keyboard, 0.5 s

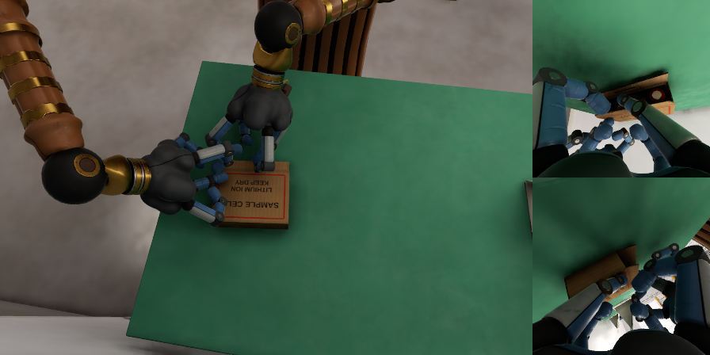R -116 653 267, 60 75 28, 68 -66 32, 11, tips 0 4 176, 34 0 133, 0 35 132, -34 0 132. L -58 677 307, -22 81 -55, 92 36 15, 17, tips 0 3 180, 35 0 132, 0 -34 132, -34 0 132. Base. Camera 708, -3 93 38, 100 3 0

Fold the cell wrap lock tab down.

R> z29 thumb 0 -1 0 L> a1 r4 s3 k1 q12 j7 x5 thumb 0 -2 -1
